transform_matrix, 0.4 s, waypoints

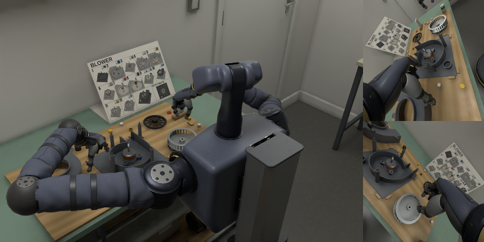R 469 -170 184, 0 0 -100, 91 41 0, 14, tips 15 27 124, 16 67 126, 6 44 74, -10 41 66, -21 39 60. L 471 215 143, 0 0 -100, -49 87 0, 72, tips 15 12 123, 16 -106 124, 6 -44 76, -10 -40 66, -21 -40 59. Base. Camera -538 649 1050, 64 -52 -57, -62 -79 2
right matrix: -0.412 0.911 0.001 0.469 0.911 0.412 -0.002 -0.170 -0.002 0.000 -1.000 0.184; gripper: 0.014; thumb: 0.015 0.027 0.124; index: 0.016 0.067 0.126; middle: 0.006 0.044 0.074; ring: -0.010 0.041 0.066; little: -0.021 0.039 0.060
left matrix: -0.873 -0.488 0.001 0.471 -0.488 0.873 0.002 0.215 -0.002 0.001 -1.000 0.143; gripper: 0.072; thumb: 0.015 0.012 0.123; index: 0.016 -0.106 0.124; middle: 0.006 -0.044 0.076; ring: -0.010 -0.040 0.066; little: -0.021 -0.040 0.059
base: 0.000 0.000 0.000

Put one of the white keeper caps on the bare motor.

right index: 0.015 0.067 0.126
left matrix: -0.873 -0.488 0.001 0.470 -0.488 0.873 0.001 0.215 -0.002 0.001 -1.000 0.124; gripper: 0.050; thumb: 0.015 -0.004 0.124; index: 0.015 -0.094 0.126; middle: 0.007 -0.043 0.075; little: -0.022 -0.040 0.059
